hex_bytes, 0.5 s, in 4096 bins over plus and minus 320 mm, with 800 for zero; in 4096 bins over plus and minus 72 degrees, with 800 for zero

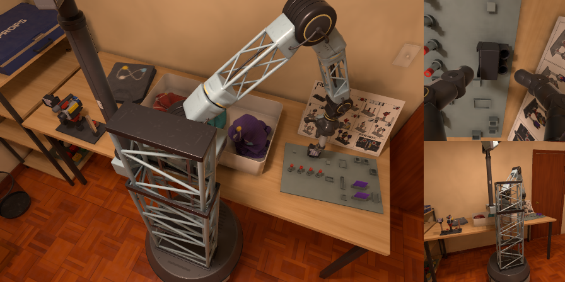R 518 1059 816, 1 100 3, 23 -3 97, 56, tips 0 -40 176, 30 124 157, 0 39 178, -30 125 157. Base. Camera 1181, 0 79 61, 100 0 0

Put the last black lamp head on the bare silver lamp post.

7EC8028C78008007F9A25800800800800800800800800800800800800800800800
